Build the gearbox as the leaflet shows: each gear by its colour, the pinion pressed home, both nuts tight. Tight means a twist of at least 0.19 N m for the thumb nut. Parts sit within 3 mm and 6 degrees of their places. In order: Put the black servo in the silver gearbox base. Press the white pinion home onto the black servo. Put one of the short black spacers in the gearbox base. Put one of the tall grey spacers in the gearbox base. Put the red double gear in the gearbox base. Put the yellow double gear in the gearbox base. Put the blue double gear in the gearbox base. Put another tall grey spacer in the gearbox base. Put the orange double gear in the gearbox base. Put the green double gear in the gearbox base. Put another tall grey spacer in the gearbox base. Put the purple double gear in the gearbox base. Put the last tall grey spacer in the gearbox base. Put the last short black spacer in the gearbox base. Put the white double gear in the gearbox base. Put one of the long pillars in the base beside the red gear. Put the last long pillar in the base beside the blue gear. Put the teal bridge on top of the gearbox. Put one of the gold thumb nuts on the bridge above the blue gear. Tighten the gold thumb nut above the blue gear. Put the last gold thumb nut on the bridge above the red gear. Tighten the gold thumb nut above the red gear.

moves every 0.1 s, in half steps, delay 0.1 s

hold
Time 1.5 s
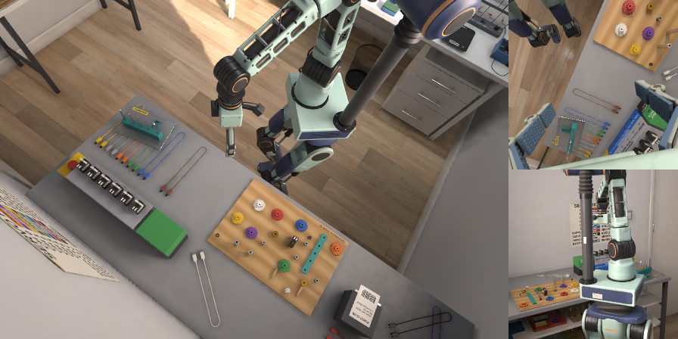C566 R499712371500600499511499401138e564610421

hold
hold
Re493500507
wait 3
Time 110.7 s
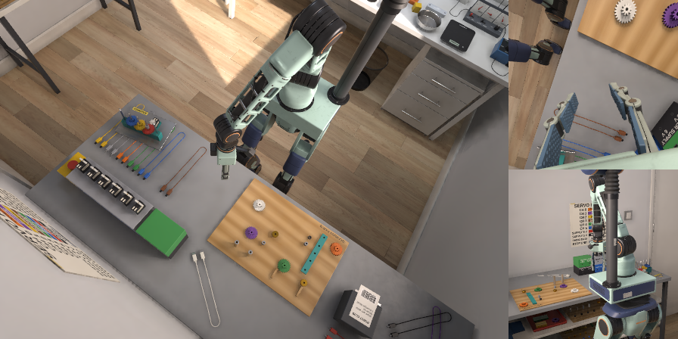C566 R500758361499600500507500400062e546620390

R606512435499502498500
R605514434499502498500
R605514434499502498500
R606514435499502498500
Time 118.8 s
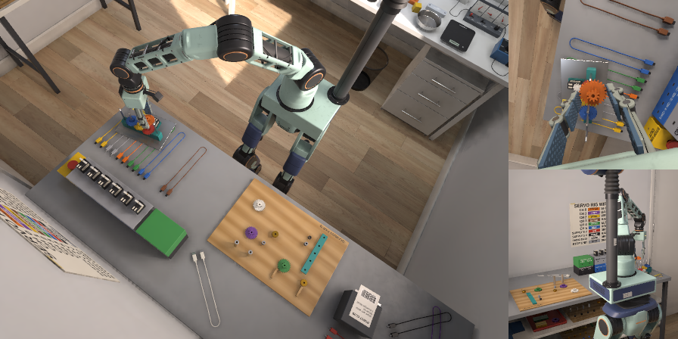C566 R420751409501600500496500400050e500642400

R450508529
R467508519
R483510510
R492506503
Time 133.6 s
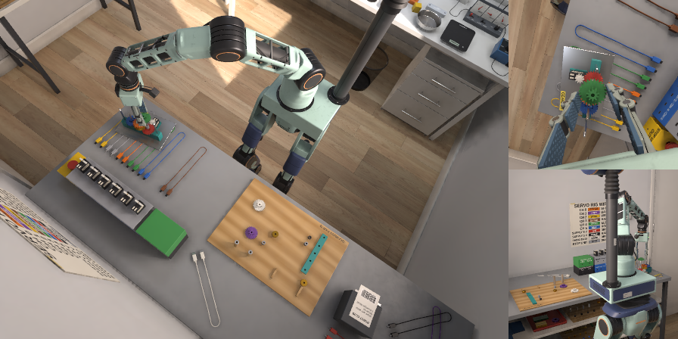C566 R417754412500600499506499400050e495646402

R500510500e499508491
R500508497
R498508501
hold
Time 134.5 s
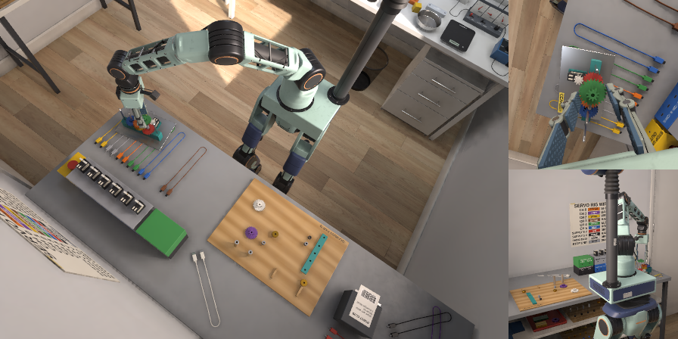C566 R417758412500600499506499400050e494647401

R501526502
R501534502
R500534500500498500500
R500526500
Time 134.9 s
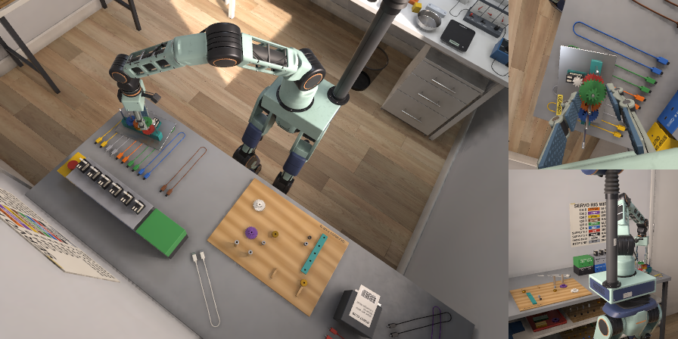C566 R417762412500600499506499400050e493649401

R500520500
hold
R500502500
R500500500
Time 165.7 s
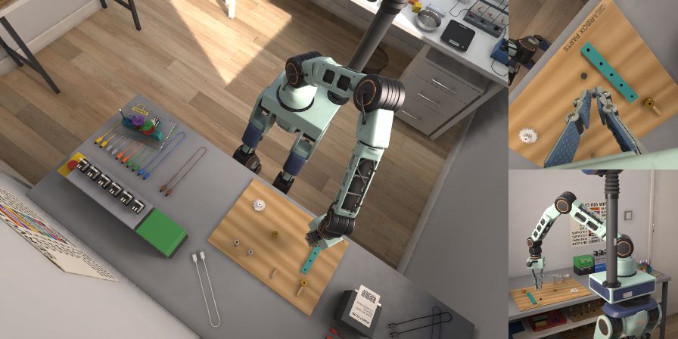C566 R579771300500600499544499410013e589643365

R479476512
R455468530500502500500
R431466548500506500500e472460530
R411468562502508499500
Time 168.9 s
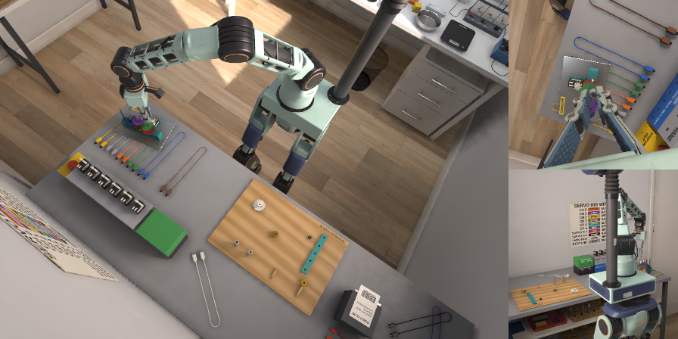C566 R421750409501600500506500400013e500642398

R481512511
hold
R498502501
R500500500
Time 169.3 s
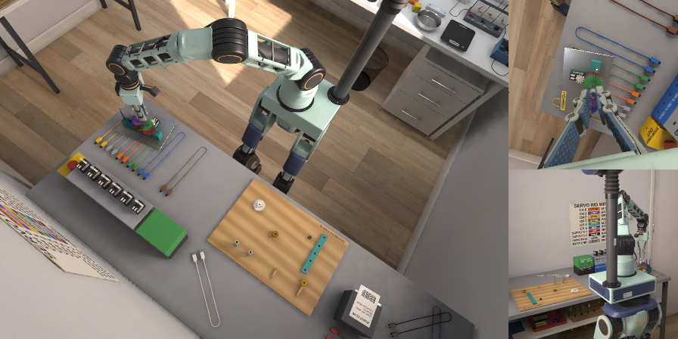C566 R418752412500600499505499400013e496645400

hold
R500500500
R501506502
R501512502500502500500
R501512502
R500510500
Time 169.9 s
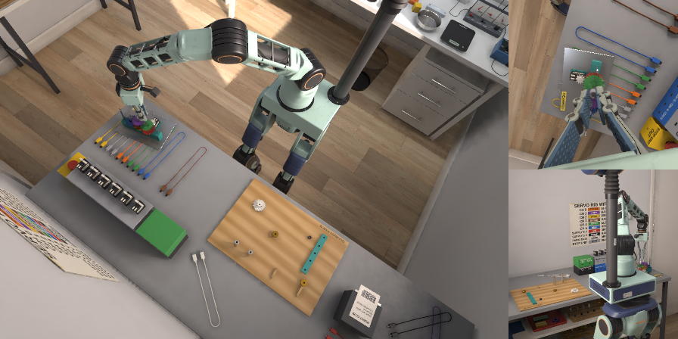C566 R418754412499600499505499400013e496645400

R500508500
R498508501
hold
hold
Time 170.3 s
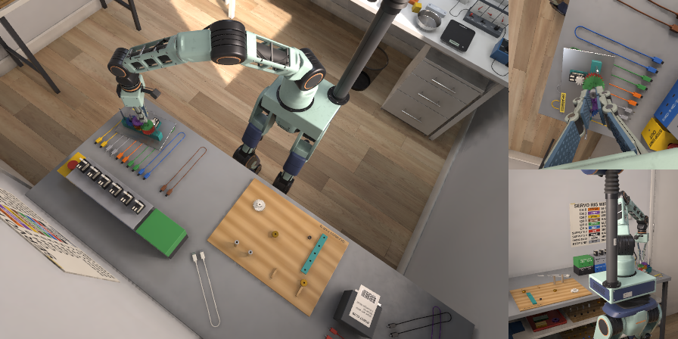C566 R418756412500600499504499400012e495646400

hold
R500512500
R500524500
R498526501e491516491
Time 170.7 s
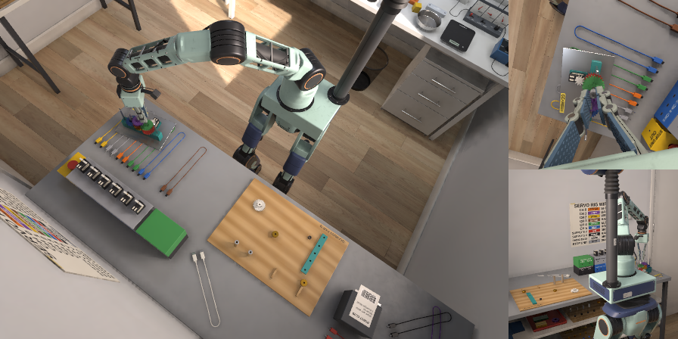C566 R418757412500600499504499400012e495647400

R501520502500500500515
R501512502500500500505
hold
hold
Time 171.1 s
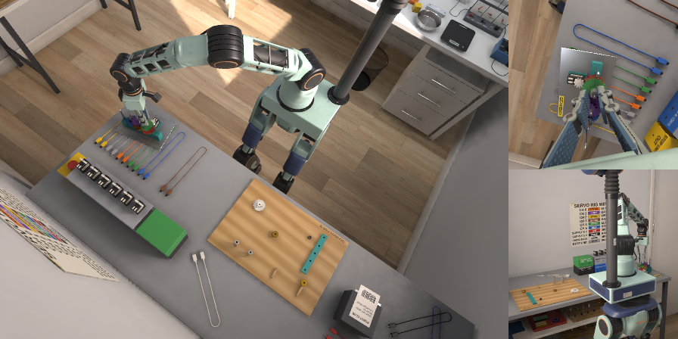C566 R418761412500600499504499400018e494649399

hold
hold
R500484500
R503468498
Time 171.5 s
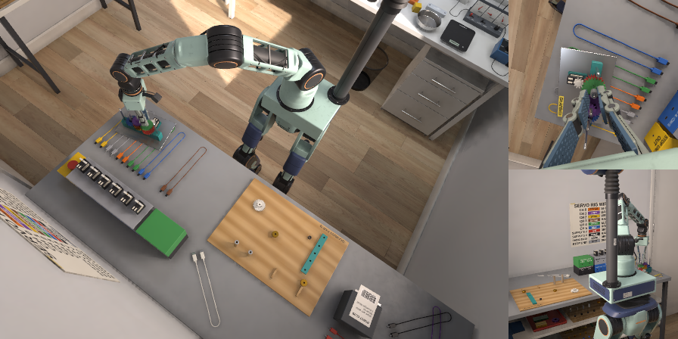C566 R418761412500600499504499400018e494649399

R519454489
R541452475
R567468456
R591492441
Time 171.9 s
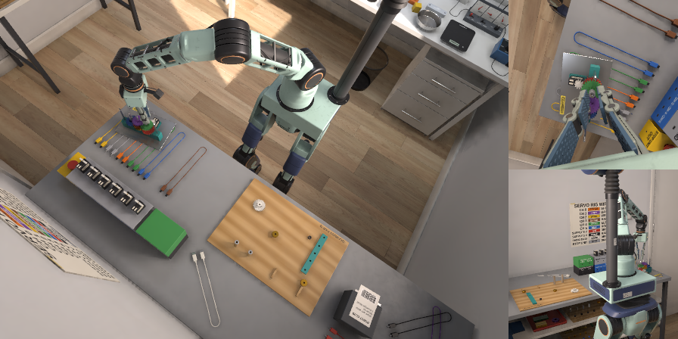C566 R422752409499600499504499400018e500642398

R601504434
R601508434502500499505
R601510434e569468472
R601512434e567472476
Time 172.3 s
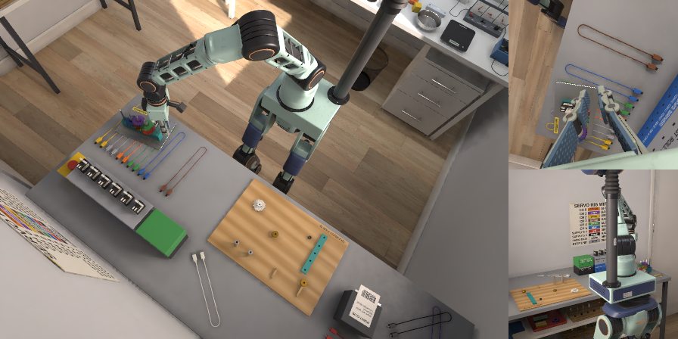C566 R443752396499600499504499400018e516631393

R603512435e566474482
R602512436
R599514436
R600514433499502498500
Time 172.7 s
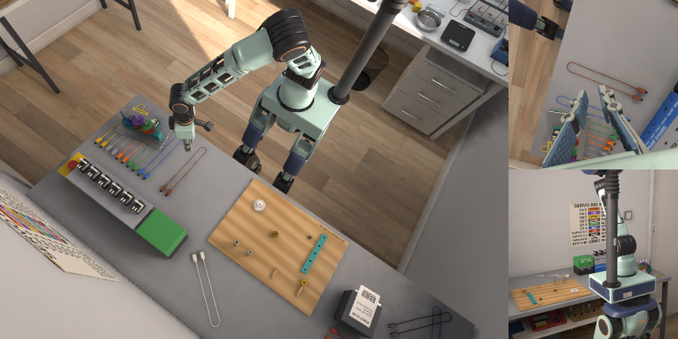C566 R466755381499600500504500400023e531625388

R604514432
R602514433
R602514433
R602514433
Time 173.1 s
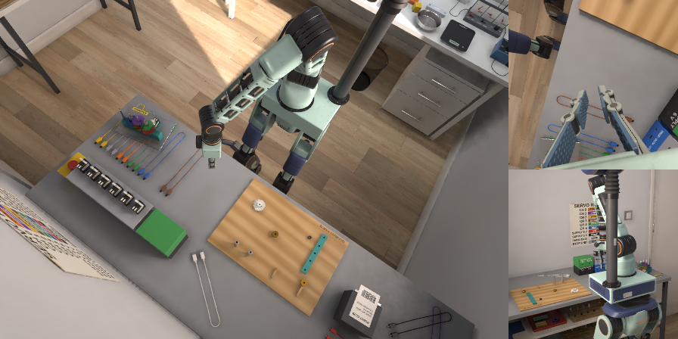C566 R488758367499600499503499400023e544622386

R602514436
R600514437e556506482
R602516436
R601516434
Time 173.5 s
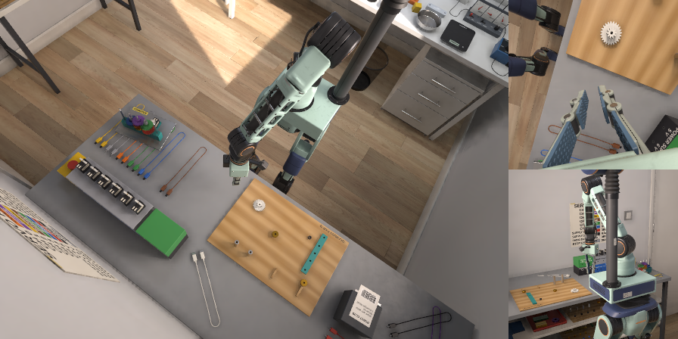C566 R511761352499600499503499400023e556622383

R601516434
R603516435
R602516436
R600516437499502498500
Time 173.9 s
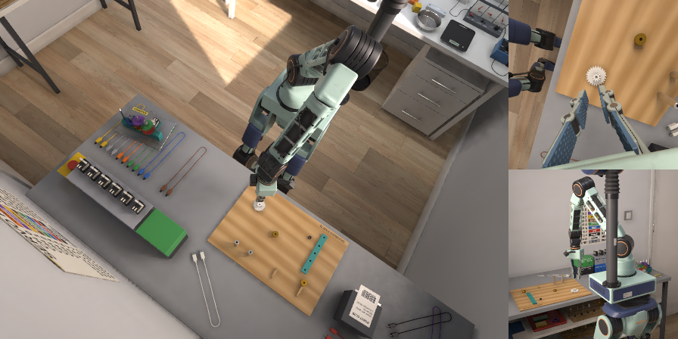C566 R533765338499600500503500400023e569625378

R601518434
R597518437
R599522436e561538478
R599524436
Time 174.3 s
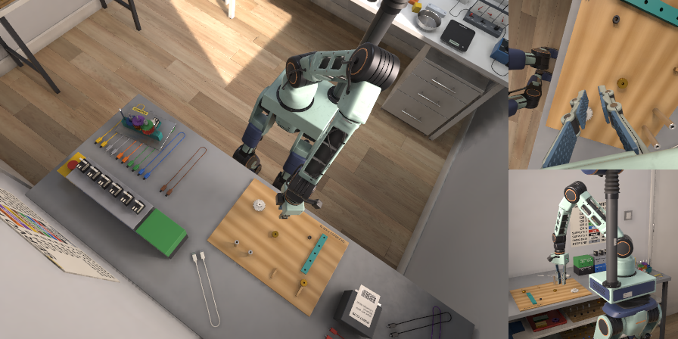C566 R555768324499600500502500400023e582631374

R593524440
R580522450
R564520459
R548520470
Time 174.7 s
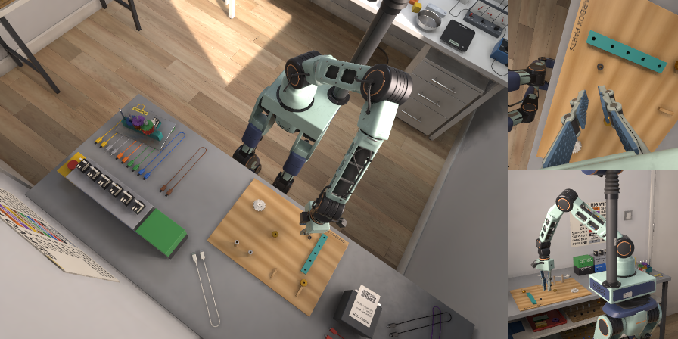C566 R576774311499600500502500400023e594641369

R529518482
R513514491
R505508496
hold
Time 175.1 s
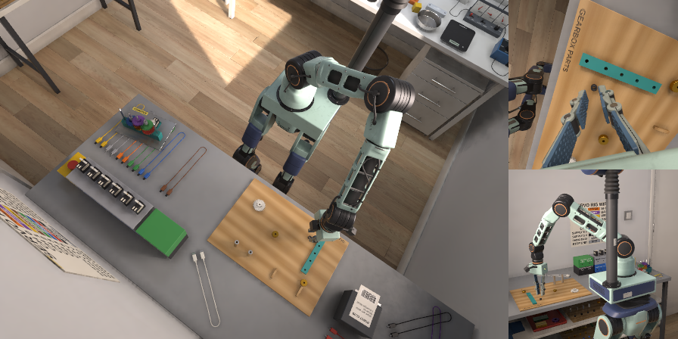C566 R583778306499600500502500400023e597645367

hold
hold
R499514498
R499526496
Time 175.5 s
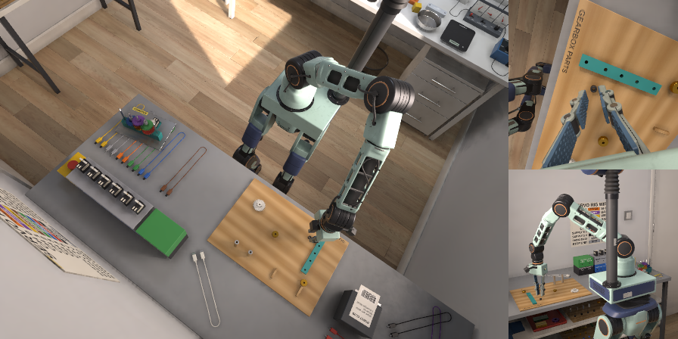C566 R583778306500600499502499400023e597646367

R500530497
R500526500
R498516501
R500506500
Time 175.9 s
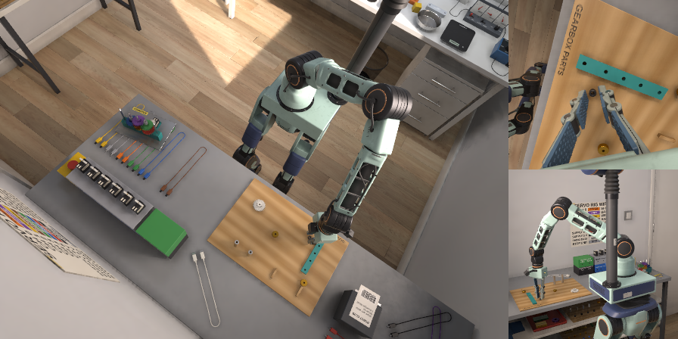C566 R583784306500600499502499400023e597649364

R500502500
hold
R500502500500500500486
hold
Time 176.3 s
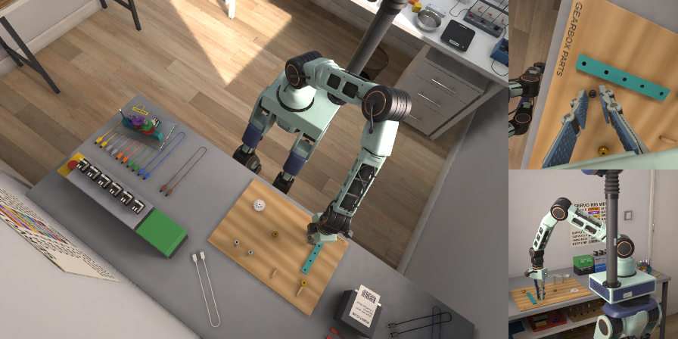C566 R583785306500600499503499400023e597650363

hold
hold
hold
hold
R498452501
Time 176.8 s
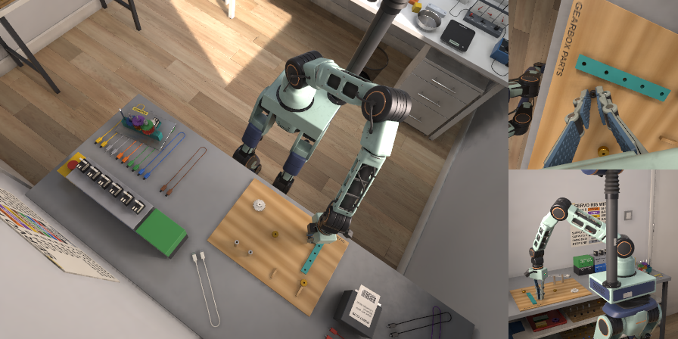C566 R583785306500600499503499400013e597650363

R498414501
R501434502
R500480500
hold
